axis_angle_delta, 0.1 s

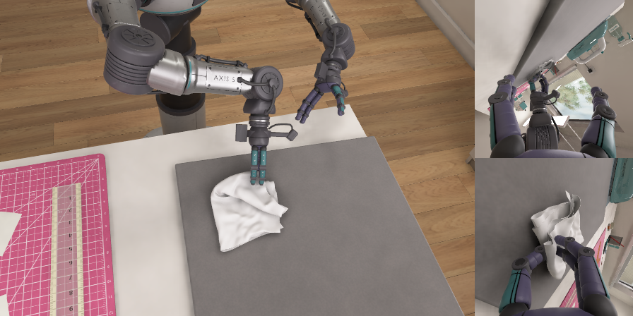R 427 -311 890, 37 -63 -68, 34 -59 73, 0, tips 0 -6 96, 8 6 97, -8 3 97. L 466 -133 921, 23 -93 -29, 74 -3 67, 83, tips 0 50 95, 8 -49 96, -8 -49 96. Camera 583 -679 1510, -28 51 -82, 85 52 3

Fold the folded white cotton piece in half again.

right position: 0.0 0.0 0.2; thumb: 0.0 0.5 0.0; index: 0.0 -0.6 0.0; middle: 0.0 -0.6 -0.1
left thumb: 0.0 0.0 0.0; index: 0.0 0.0 0.0; middle: 0.0 0.0 0.0
